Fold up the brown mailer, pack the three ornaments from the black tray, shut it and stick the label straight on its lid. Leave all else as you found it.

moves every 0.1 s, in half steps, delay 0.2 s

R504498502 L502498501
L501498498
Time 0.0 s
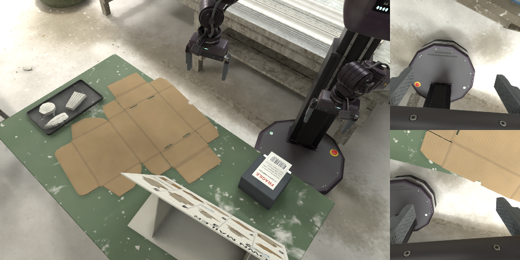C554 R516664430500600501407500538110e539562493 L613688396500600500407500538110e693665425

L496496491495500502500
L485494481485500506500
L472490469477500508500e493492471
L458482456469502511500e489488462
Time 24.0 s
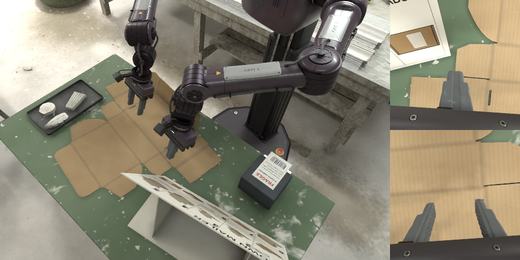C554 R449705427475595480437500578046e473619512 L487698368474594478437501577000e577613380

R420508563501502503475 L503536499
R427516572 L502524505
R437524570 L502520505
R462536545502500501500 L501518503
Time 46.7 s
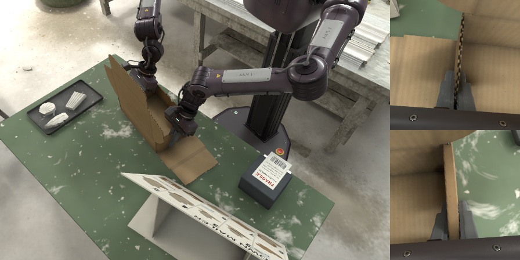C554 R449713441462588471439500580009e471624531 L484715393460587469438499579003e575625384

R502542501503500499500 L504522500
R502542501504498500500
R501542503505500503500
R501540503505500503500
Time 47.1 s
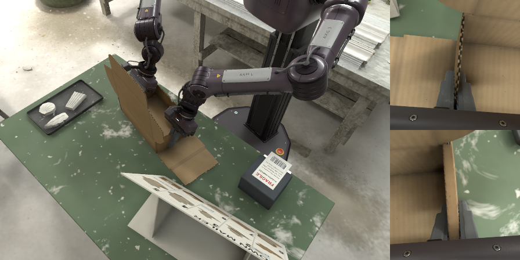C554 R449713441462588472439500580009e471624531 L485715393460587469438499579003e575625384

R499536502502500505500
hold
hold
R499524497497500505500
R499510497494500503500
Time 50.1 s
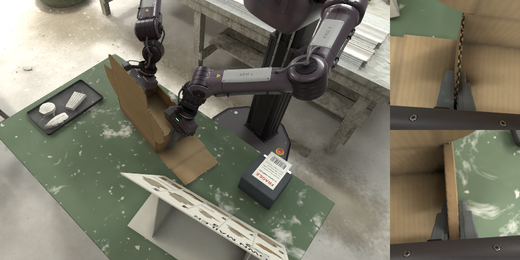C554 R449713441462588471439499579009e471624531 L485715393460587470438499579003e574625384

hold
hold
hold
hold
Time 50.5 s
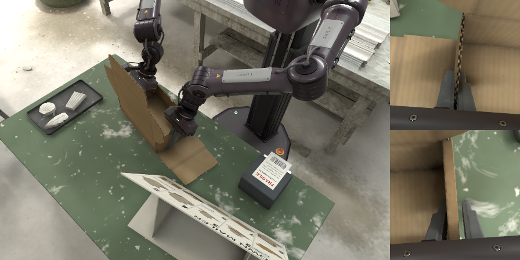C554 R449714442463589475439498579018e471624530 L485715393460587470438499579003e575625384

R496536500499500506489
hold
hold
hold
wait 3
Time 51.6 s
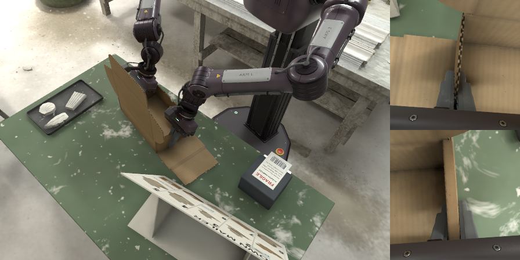C554 R449714442464590474439499579009e471624530 L485715393460587470438499579003e575625384

R496540500
R496542500
R496544500
hold
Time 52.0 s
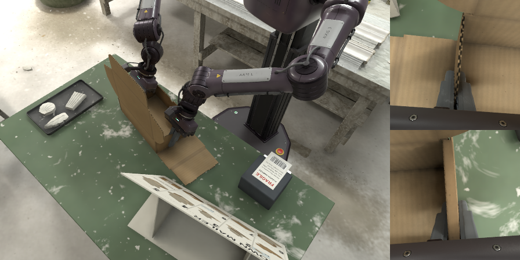C554 R449714442464590474439498579009e471624530 L485715393460587470438499579003e575625384

hold
R496544500
hold
hold
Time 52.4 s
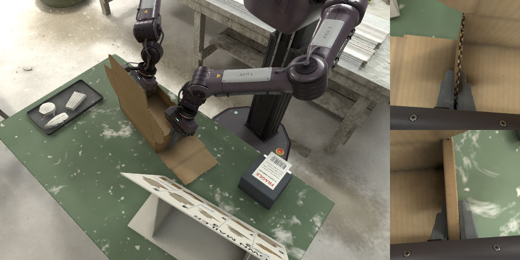C554 R449714442464590474439498579009e471625530 L485715393460587470438499579003e574625384

R497504496500500500500
hold
hold
hold
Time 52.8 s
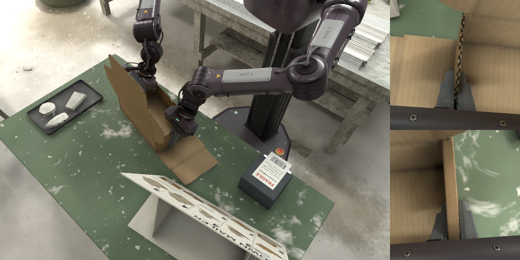C554 R450714442466591475439499579010e471625529 L485715393460587470438499579003e575625384

hold
R502500501500500500500
hold
hold
hold
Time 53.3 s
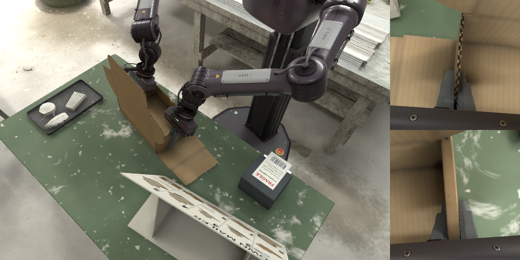C554 R449714441467591475438499579009e471624529 L484715393461587469438500578003e575625383

R500500500500500500500
hold
hold
hold
R500500500500500500505
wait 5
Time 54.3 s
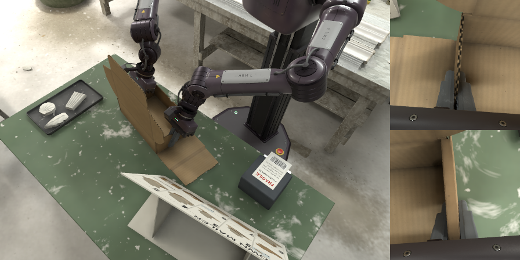C554 R449714441468591476439499579009e471624529 L484715393461587469438500578003e575625383

hold
hold
R502520501492500511500
R501536503486500522500
R506550510493500517500
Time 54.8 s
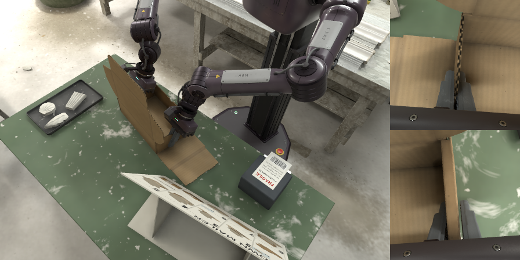C554 R449714441466591475439499579014e471624529 L484715393461587469438500578003e575625384

R510564515
R512574516503498506500
R511582513
R496502498498500499500 L496502498500500500500
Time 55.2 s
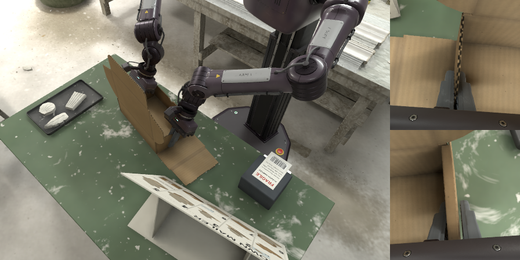C554 R448714440460587471439499580014e471625531 L484715393461587469438500578003e574625384

hold
hold
hold
hold
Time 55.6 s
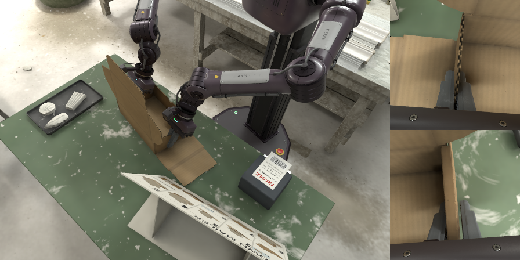C554 R447714440465590473439500579014e471626530 L483715392461587469438500578003e575625384

R507506499496500507500
R508508498494498506486
hold
hold
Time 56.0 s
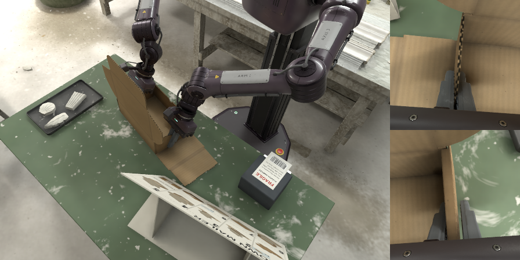C554 R447713440461587471439499579014e471626532 L484715392461587469438500578003e575625383

hold
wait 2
L502500501500500500518
L502490501
L504474502
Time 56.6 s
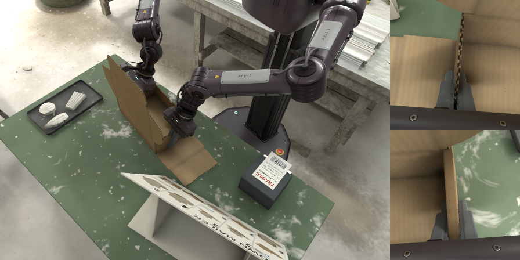C554 R447713439461587470439500579009e471626532 L484715392461587469438500579003e575625383

L506454506504500497500
L512446507507500492500
L518434510508500489500e497468494
L523426512511500488491e498460492
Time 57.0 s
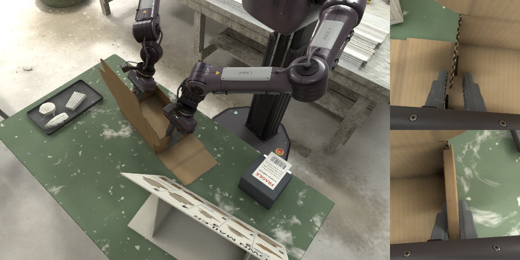C554 R447713439461587470439500579009e471626532 L484709393462587470438500579021e576623383

L540432510516502488500
L561450506523504487480
L571472500526506489500
L570488497524506493500
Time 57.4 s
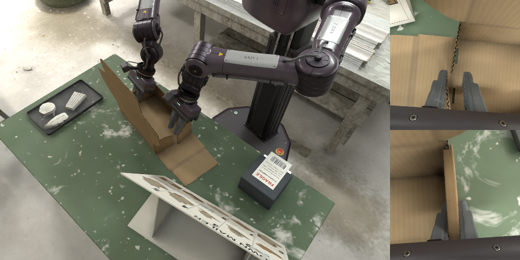C554 R447713439461587470439500579009e471626532 L490694395469592478439498579021e578616380

L547498498515502497500
hold
hold
L499500502501500498500
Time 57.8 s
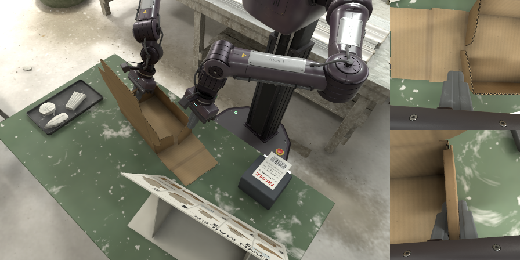C554 R447713439461587470439500579009e471626533 L503690395473596494441488580000e590615374

hold
hold
hold
L529514497499502502500
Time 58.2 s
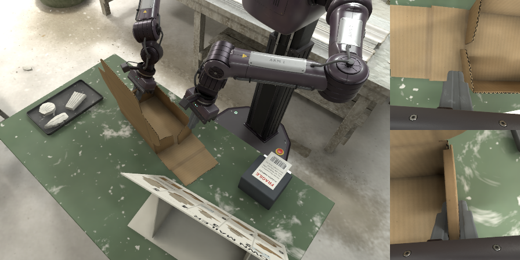C554 R447713439461587470439500579009e471626532 L503690395474596495441488580000e590615374

L553532495
L543556496
L516576500501500498500e504528505
L501578503502500496500e486526508
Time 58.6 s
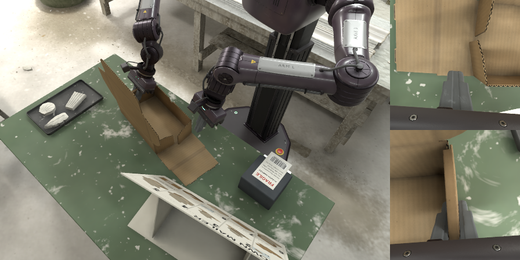C554 R447713439461587470439500579009e471626532 L509694394473596495441488580000e596616373

L491562504502500496500
L462536502
L432512504
L429500518
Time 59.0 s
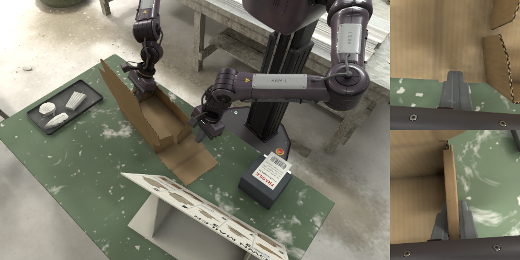C554 R447713439461587470439500579009e471626532 L509711394476597496441488580000e595622375

L443494533
L458490539
L470490543
L483488552e468496517
